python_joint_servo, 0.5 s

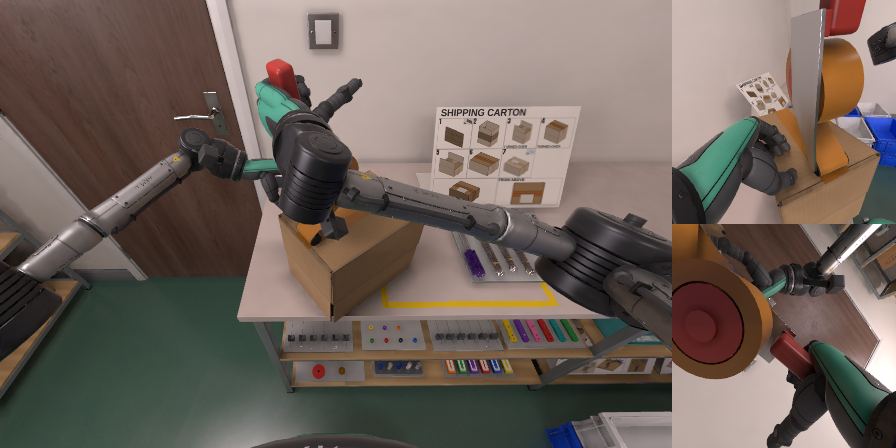R joints 65 20 -71 120 -12 -82 -34, 508 30 1267, 91 -40 11, 42 88 -21, 44, tips 3 -20 118, 21 41 64, 5 38 65, -7 33 61, -13 27 69. L joints 53 36 -50 73 -66 67 145, 512 68 1044, -33 -50 -80, -53 80 -28, 27, tips 15 -26 124, 21 -68 125, 4 -68 125, -13 -69 122, -28 -71 109. Torso joints 373. Base. Head 0 45. Camera 89 0 1433, 69 0 -72, 0 -100 0
right.servo_j([1.139, 0.346, -1.244, 2.089, -0.212, -1.428, -0.590])
right.gripper.move(0.044)
right.move_thumb(0.003, -0.020, 0.118)
right.move_index(0.021, 0.041, 0.064)
right.move_middle(0.005, 0.038, 0.065)
right.move_ring(-0.007, 0.033, 0.061)
right.move_little(-0.013, 0.027, 0.069)
left.servo_j([0.926, 0.620, -0.880, 1.269, -1.151, 1.161, 2.531])
left.gripper.move(0.027)
left.move_thumb(0.015, -0.026, 0.124)
left.move_index(0.021, -0.068, 0.125)
left.move_middle(0.004, -0.068, 0.125)
left.move_ring(-0.013, -0.069, 0.122)
left.move_little(-0.028, -0.071, 0.109)
torso.move(0.373)
base.move(0.000, 0.000, 0.000)
head.move(0.000, 0.786)

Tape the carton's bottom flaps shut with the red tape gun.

right.servo_j([1.174, 0.275, -1.320, 2.067, -0.297, -1.480, -0.647])
right.gripper.move(0.045)
right.move_thumb(0.002, -0.019, 0.118)
right.move_index(0.021, 0.042, 0.059)
right.move_middle(0.005, 0.039, 0.065)
right.move_ring(-0.008, 0.034, 0.059)
right.move_little(-0.007, 0.030, 0.064)
left.servo_j([0.914, 0.616, -0.881, 1.257, -1.152, 1.158, 2.510])
left.gripper.move(0.038)
left.move_thumb(0.005, -0.015, 0.125)
